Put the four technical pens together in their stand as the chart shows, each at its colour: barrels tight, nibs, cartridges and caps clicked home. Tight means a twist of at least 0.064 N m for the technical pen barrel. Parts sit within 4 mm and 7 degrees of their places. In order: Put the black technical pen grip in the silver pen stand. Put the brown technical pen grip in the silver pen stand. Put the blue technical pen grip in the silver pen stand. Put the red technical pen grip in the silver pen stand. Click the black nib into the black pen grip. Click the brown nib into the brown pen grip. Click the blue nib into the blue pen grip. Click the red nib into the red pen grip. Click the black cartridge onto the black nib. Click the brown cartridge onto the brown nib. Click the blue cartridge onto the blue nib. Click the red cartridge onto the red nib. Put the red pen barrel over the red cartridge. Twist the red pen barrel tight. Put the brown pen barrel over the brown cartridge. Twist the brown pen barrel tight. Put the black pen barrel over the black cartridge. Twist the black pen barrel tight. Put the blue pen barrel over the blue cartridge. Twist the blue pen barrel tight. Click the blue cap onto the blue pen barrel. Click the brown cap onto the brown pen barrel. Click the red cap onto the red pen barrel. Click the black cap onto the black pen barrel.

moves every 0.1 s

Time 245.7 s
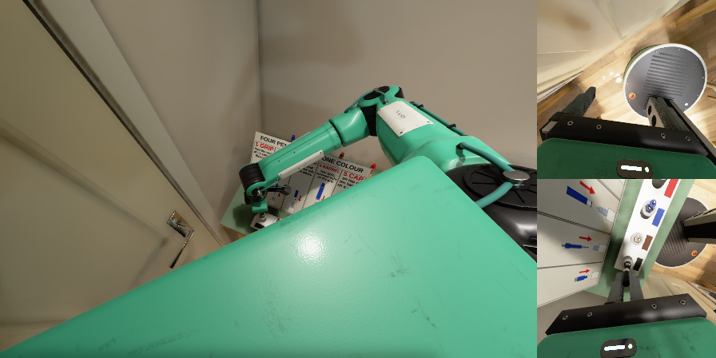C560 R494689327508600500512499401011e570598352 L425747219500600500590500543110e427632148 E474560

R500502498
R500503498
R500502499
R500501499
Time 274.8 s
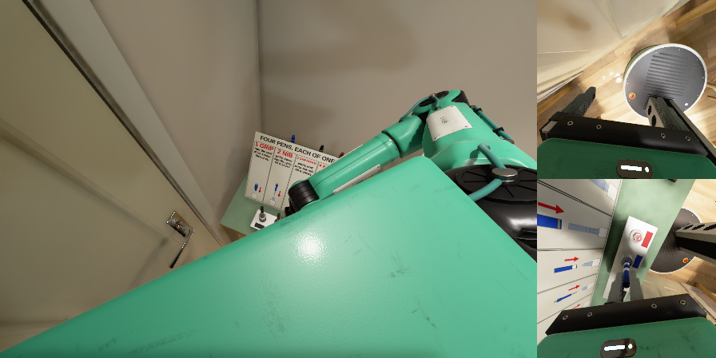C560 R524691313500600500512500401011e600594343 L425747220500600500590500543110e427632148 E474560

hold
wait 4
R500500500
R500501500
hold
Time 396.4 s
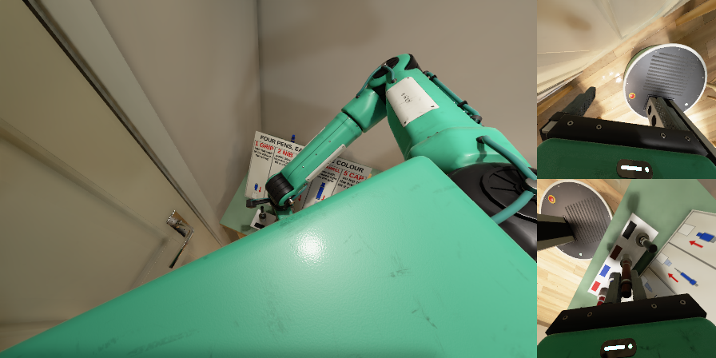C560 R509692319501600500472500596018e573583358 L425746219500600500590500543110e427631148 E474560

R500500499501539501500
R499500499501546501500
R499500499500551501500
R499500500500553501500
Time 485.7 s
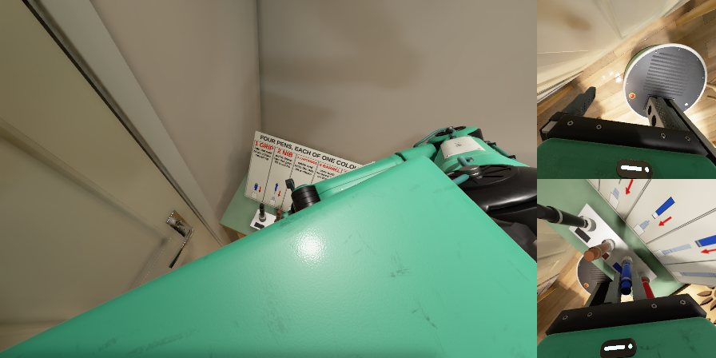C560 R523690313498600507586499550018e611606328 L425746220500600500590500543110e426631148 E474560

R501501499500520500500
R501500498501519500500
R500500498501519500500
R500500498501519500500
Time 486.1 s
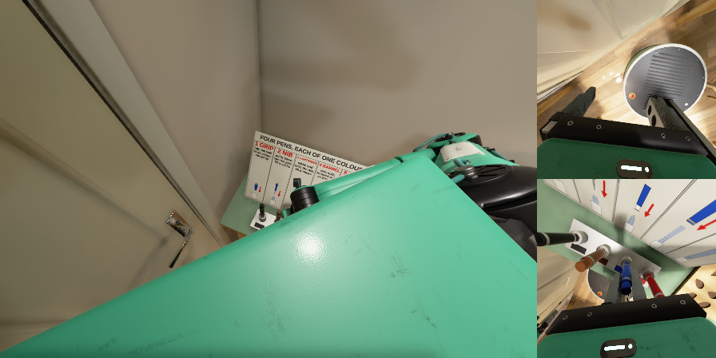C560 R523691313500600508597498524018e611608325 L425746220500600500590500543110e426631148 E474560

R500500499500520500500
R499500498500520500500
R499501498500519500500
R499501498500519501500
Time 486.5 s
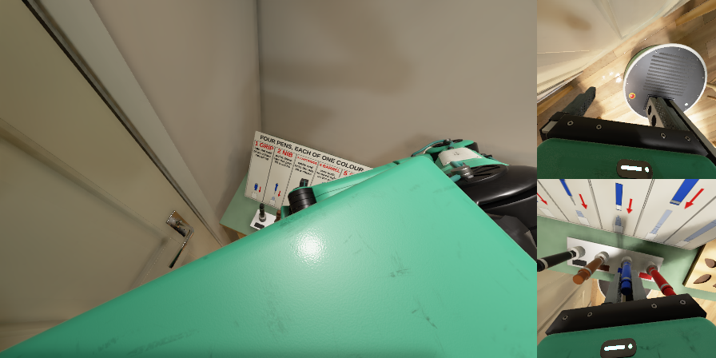C560 R523691313502600508600498495018e610612323 L425746220500600500590500543110e426631148 E474560

R499501499500519501500
R499500499500519501500
R500500499500519501500
R500500499500520501500
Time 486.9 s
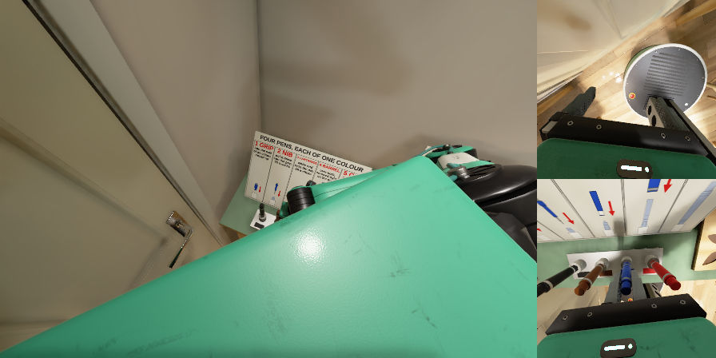C560 R523691313504600508596498471018e611614320 L425746220500600500590500543110e426631148 E474560

R499500499500520500500
R499500499500519500500
R500500499500519501500
R500500499500519501500
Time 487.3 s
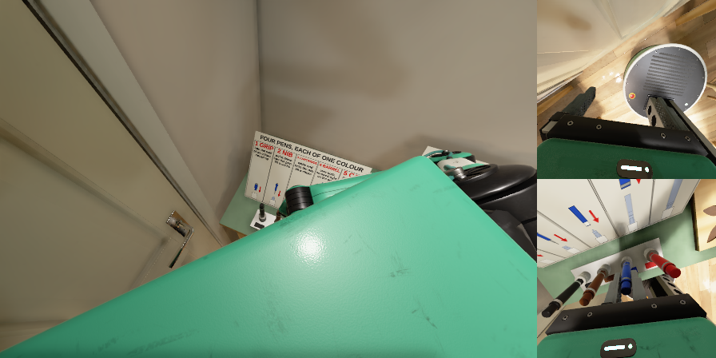C560 R523691313506600506584498445018e610616318 L425746220500600500590500543110e426631148 E474560

R499500499500519500500
R499500499500520500500
R500500499500520501500
R500500500500519501500
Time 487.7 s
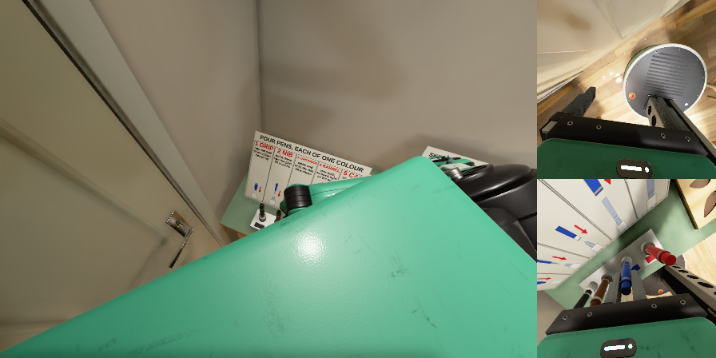C560 R523691313508600504561499421018e610619315 L425746220500600500590500543110e427631148 E474560

R499500500500519500500
R499500500500519500500
R500500499501519501500
R500500499501519501500
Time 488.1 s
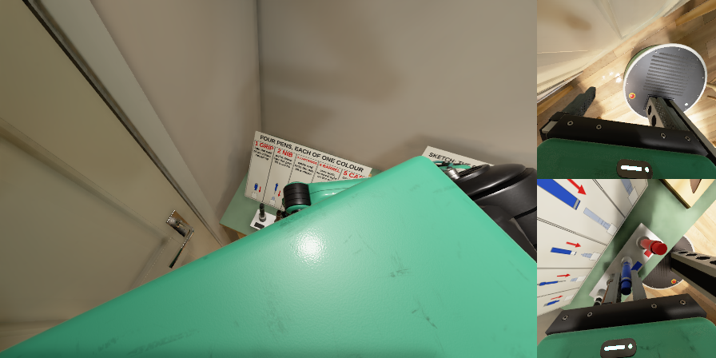C560 R523691313509600502537498407018e610621313 L425746220500600500590500543110e427631148 E474560

R499500499501520500500
R499500500500520500500
R499500500500519501500
R500500499501519501500
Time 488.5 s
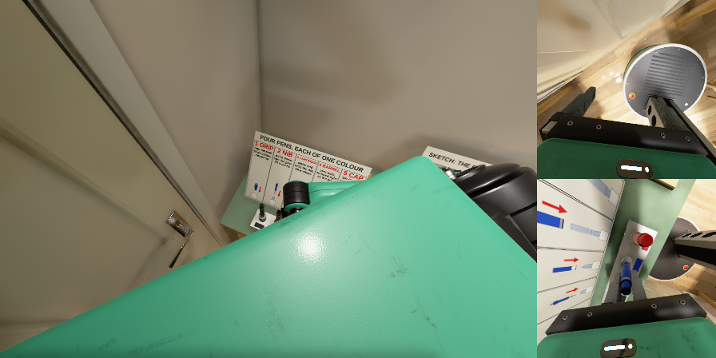C560 R523691313509600499509499400018e610623310 L425746220500600500590500543110e426631148 E474560

R500500499501518501500
R499500500500512500500
R499500500500504500500
hold
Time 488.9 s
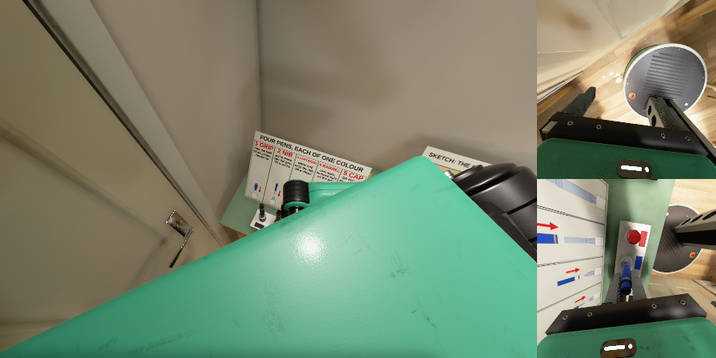C560 R523691313509600498492499400018e610624308 L425746220500600500590500543110e426631148 E474560

hold
R500500499500500501515
R500500499500500501512
hold
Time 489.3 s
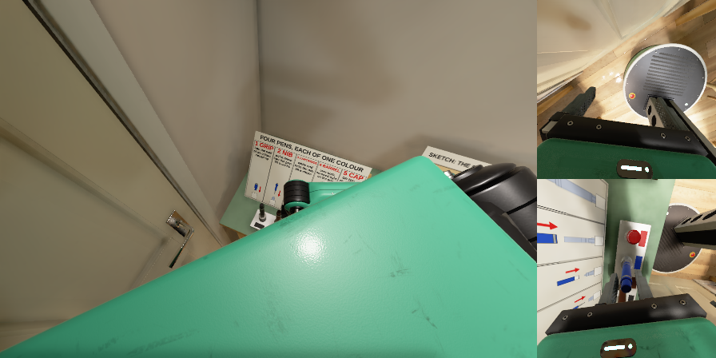C560 R523691313509600498492499400031e610624307 L425746220500600500590500543110e426631148 E474560

hold
R500499499501500501500
R501500499501500504500
R502501498501500506500
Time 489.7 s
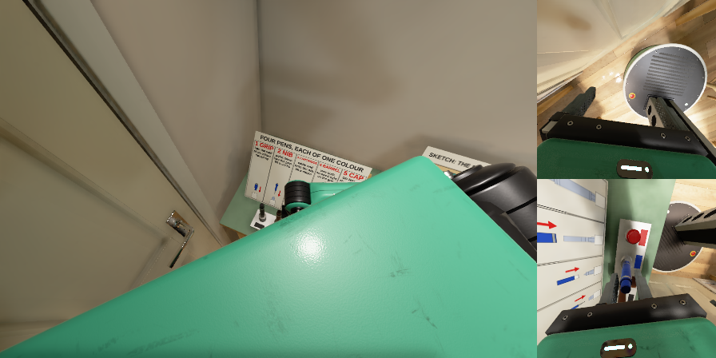C560 R523691313506600499492500400030e612623307 L425746220500600500590500543110e427631148 E474560

R502501498501500507500
R501500499501495505500
R501500499500485502500
R500500499500472501500
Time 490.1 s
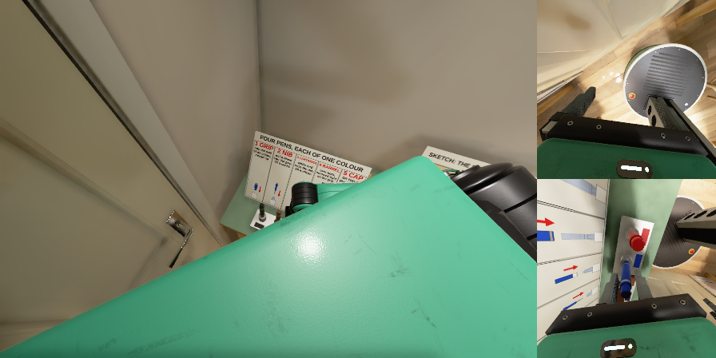C560 R524692313500600500502500400030e615620307 L425746220500600500590500543110e426631148 E474560

R500500500500460500500
R500499500500452500500
R500499500500450500500
R500499499500449500500
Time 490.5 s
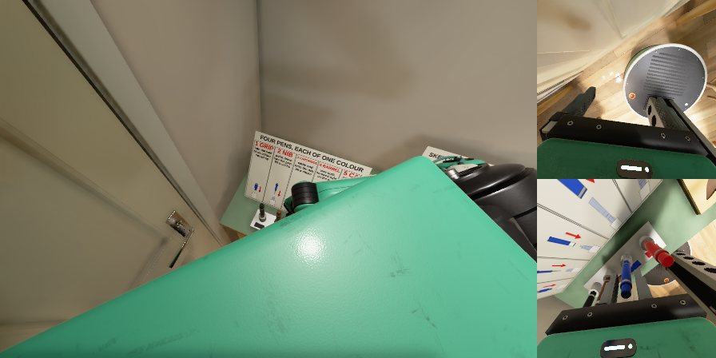C560 R524692313499600500561500421030e614615314 L425746220500600500590500543110e426631148 E474560

R500500499501449500500
R500500500501449500500
R500499499500449500500
R500499499500450500500
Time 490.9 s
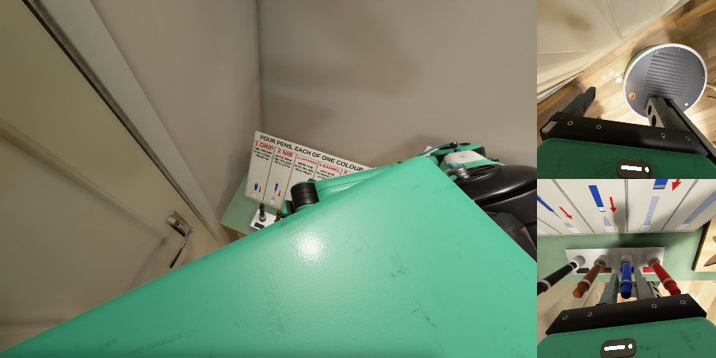C560 R524692313499600500599501484030e613611321 L425746220500600500590500543110e427631148 E474560

R500499499500450500500
R500500499501449500500
R500500500501449500500
R501499499500449499500
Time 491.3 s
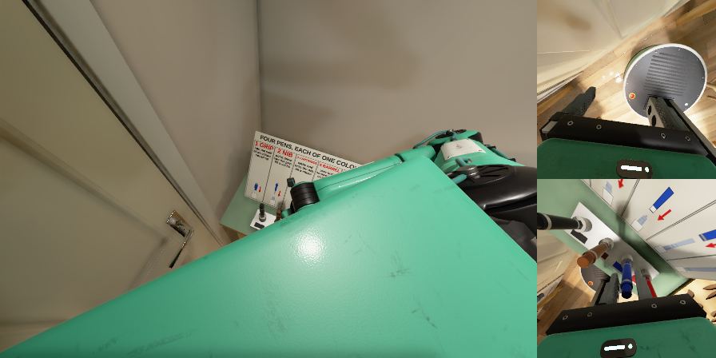C560 R523692313499600501588501547030e610606327 L425746220500600500590500543110e427631148 E474560

R500499499500450499500
R500499499500453500500
R500499499501459500500
R501499499501468500500
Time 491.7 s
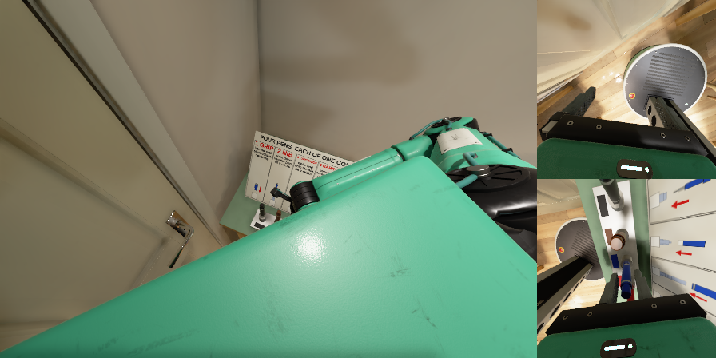C560 R524692313499600501531500595030e608602333 L425746220500600500590500543110e427631148 E474560

R500499499500477500500
R501500499500482500500
R500500499500483500500
R500499499500483500500
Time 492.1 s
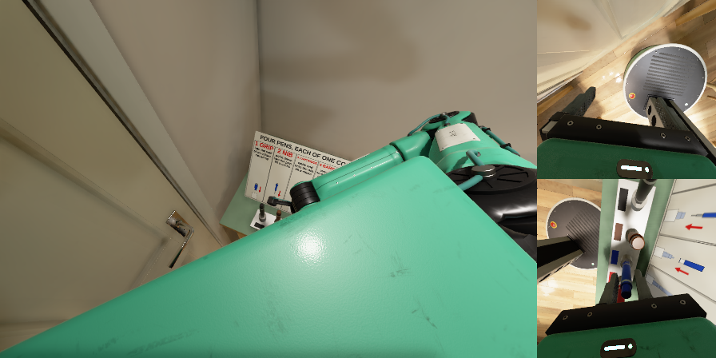C560 R524692313499600500501500600030e607600335 L425746220500600500590500543110e427631148 E474560

R500499499500483500500
R500499499501484500500e492491511
R500499498501484500500e483483521
R499499499500483500500e474474530
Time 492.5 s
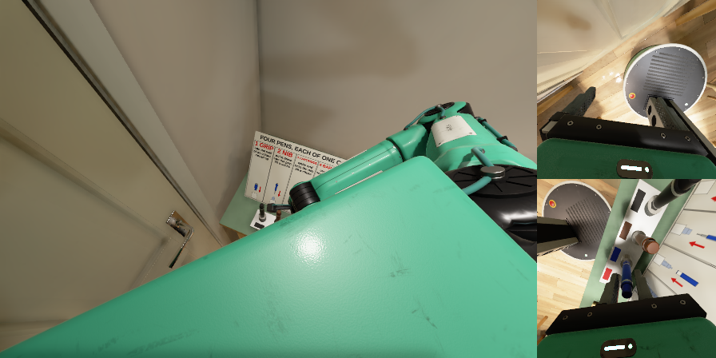C560 R524692313499600501477499597030e603596340 L425746220500600500590500543110e426631148 E474560

R500499500500483500500e467469534
R501499501500487499500e471473526
Re485486512
hold
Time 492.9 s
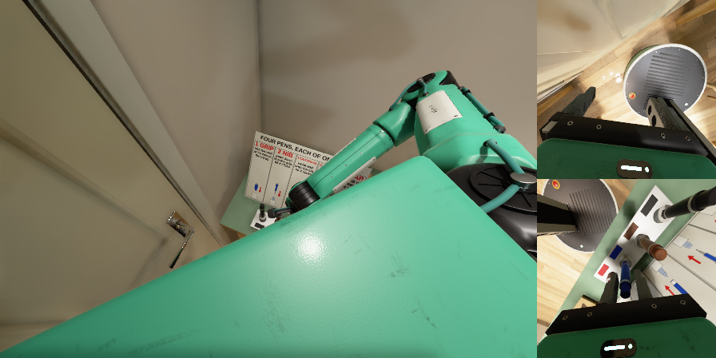C560 R524692313499600501460499592030e593587350 L426746219500600500590500543110e427632148 E474560

R501499498500500500500
hold
hold
hold
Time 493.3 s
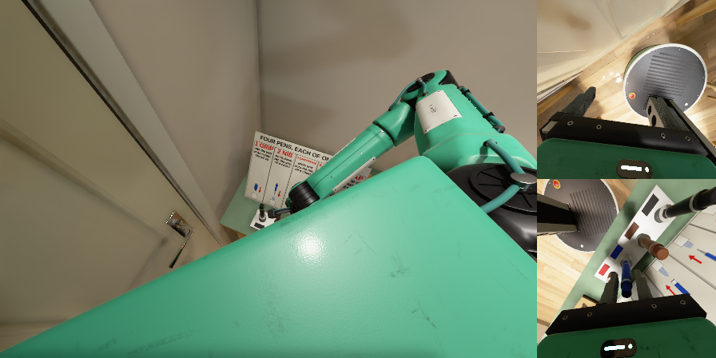C560 R524692313499600500460499591030e593587350 L425746219500600500590500543110e427632148 E474560

R500500499
hold
hold
R500500499
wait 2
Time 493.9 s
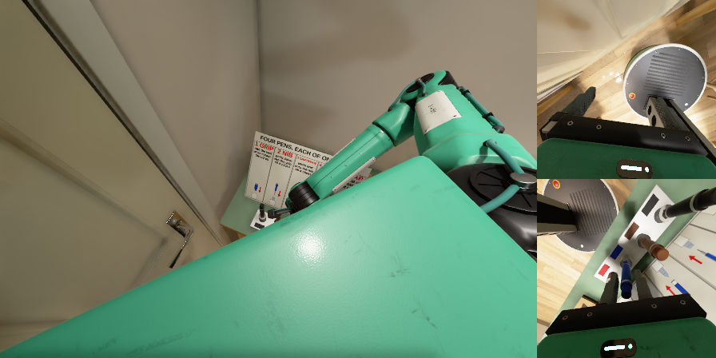C560 R524693313499600500460499592030e593587350 L425746219500600500590500543110e427632148 E474560

hold
R500499498500500500471
hold
hold
hold
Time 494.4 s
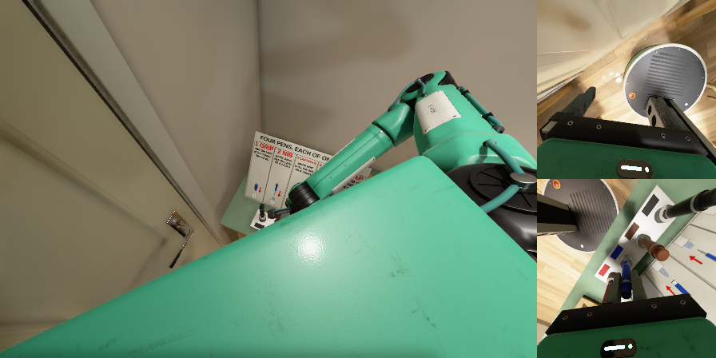C560 R524692313499600500460499592018e592587350 L425746219500600500590500543110e427632148 E474560

R500499499500505500500
R500499499500515500500
R500499499500526500500
R500499499500536501500
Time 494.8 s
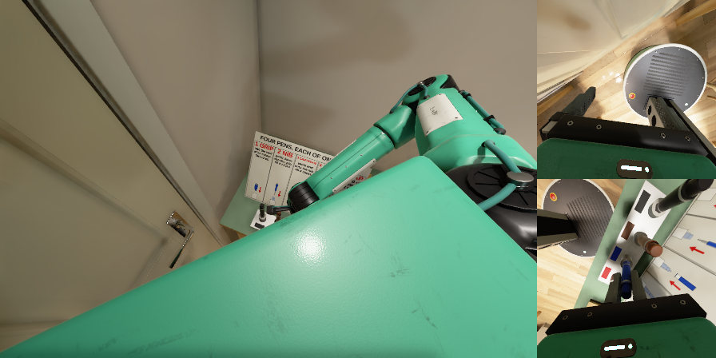C560 R524692313500600501479499598018e594589348 L425746219500600500590500543110e427632148 E474560

R500499499500544501500
R500500498499550501500
R500500498499553500500
R500500498499554501500
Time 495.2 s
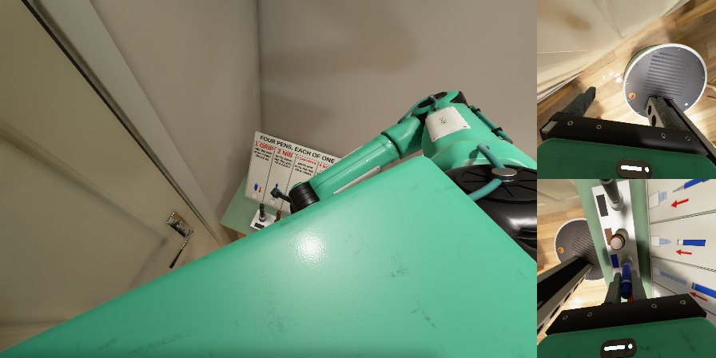C560 R524692313499600501547499588018e601595342 L425746219500600500590500543110e427632148 E474560

R500500498499554501500e511512487
R500500498499555501500
R500499498499555500500
R500499498499554501500
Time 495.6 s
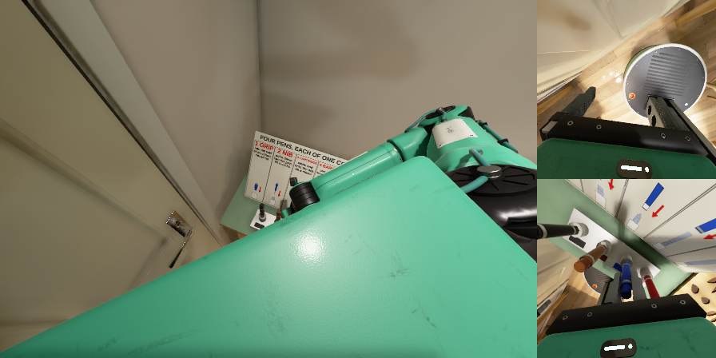C560 R524692313500600501596500528018e605600336 L425746220500600500590500543110e427631148 E474560

R500500498499554501500
R499500498499554501500
R499500498499554501500
R499500498499554501500
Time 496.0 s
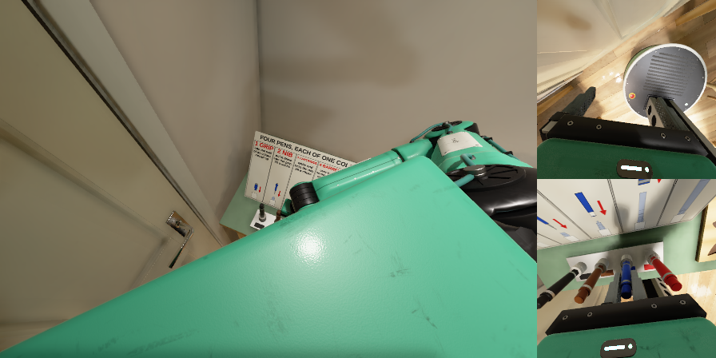C560 R524692313500600501588501452018e609605330 L425746220500600500590500543110e426631148 E474560

R499500498499554501500e506509487
R499500498499554501500e505509488
R499500499499554501500
R500499499499554501500
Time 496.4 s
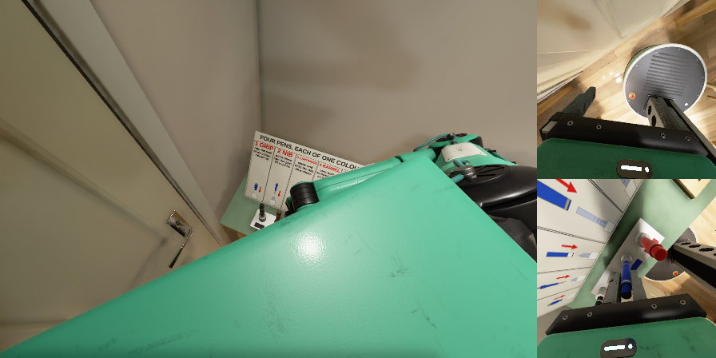C560 R524692313500600500528500404018e612609324 L425746220500600500590500543110e426631148 E474560

R499499499500554501500
R499499498500554500500
R499500498500555500500
R499500498499555501500
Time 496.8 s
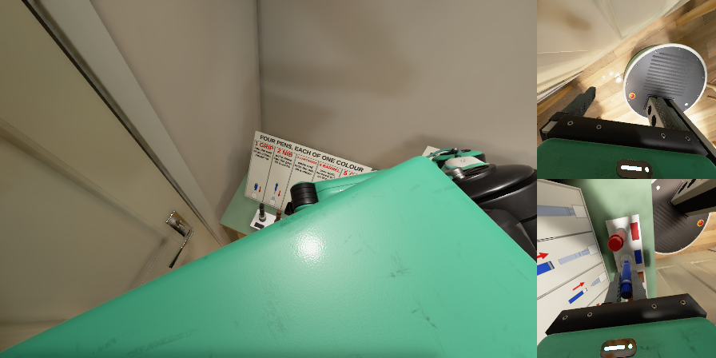C560 R524692313500600500451500413018e614614316 L425746220500600500590500543110e426631148 E474560

R500500499499554501500
R500500498499554501500e503510482
R499500498500554500500
R499500498499554500500
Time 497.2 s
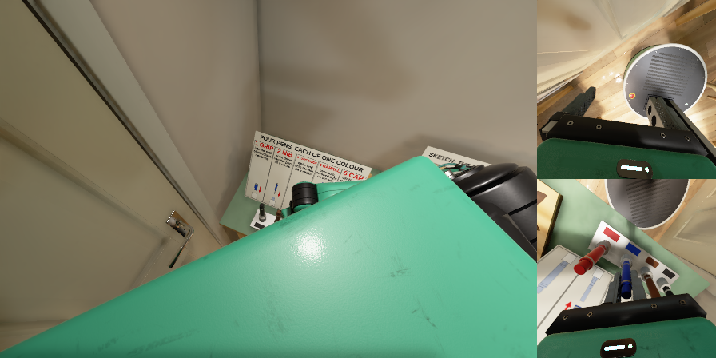C560 R524692313499600501404499473018e615619308 L425746220500600500590500543110e426631148 E474560

R499500498499554501500
R500500498499555501500
R500500498499551501500
R499500498499545500500
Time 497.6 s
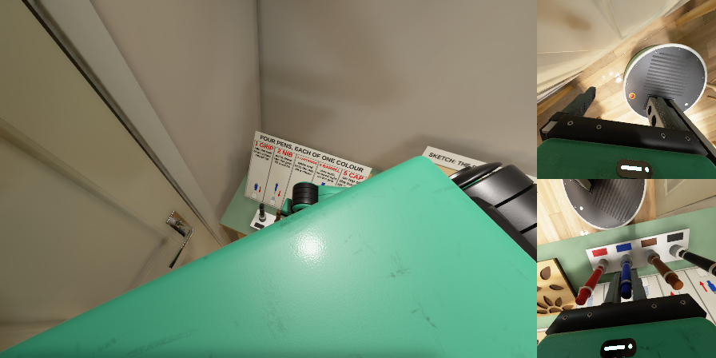C560 R524692313499600501413499549018e615625297 L425746220500600500590500543110e426631148 E474560

R499500498500535500500
R500500498500524500500e498507488
R500500499499514501500
R500500499499506500500
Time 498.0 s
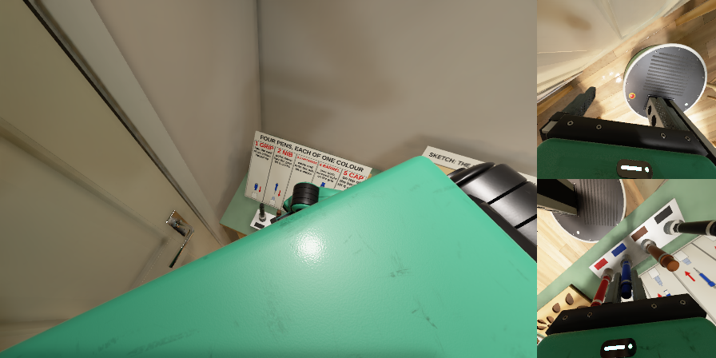C560 R524692313499600501438499578018e614629291 L425746220500600500590500543110e427631148 E474560

hold
R500500498500500500500
hold
hold
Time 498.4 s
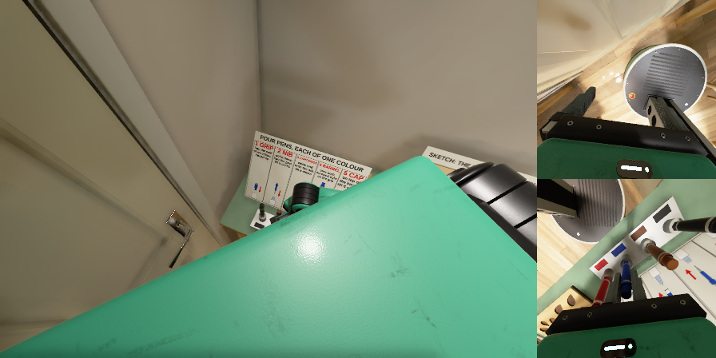C560 R524692313499600501439498579018e614629291 L425746220500600500590500543110e426631148 E474560

hold
R500500499499500500515
R500500499499500500512
hold
hold
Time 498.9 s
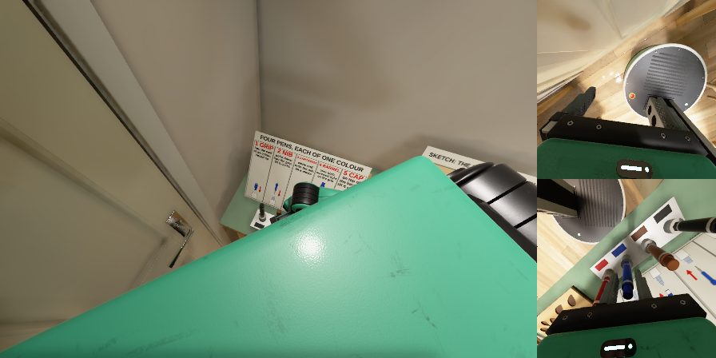C560 R524692313499600501439499579030e614629291 L425746220500600500590500543110e426631148 E474560

R499499500500495500500
R499499500500485500500
R500499499500474500500
R501500499501464500500
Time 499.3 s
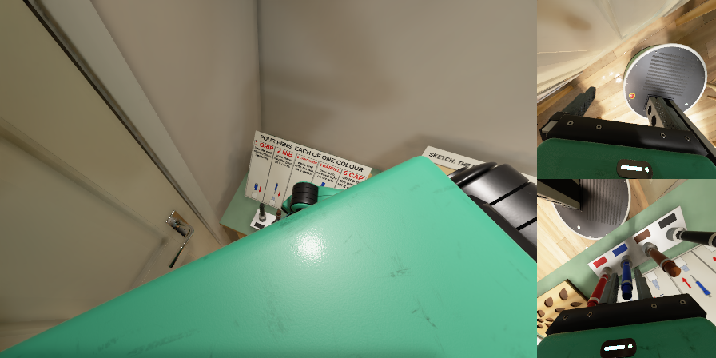C560 R524692313499600500424499565030e614627295 L425746220500600500590500543110e427631148 E474560

R500500500501456500500
R500499500500451500500
R500499500500448500500
R500499500500446500500
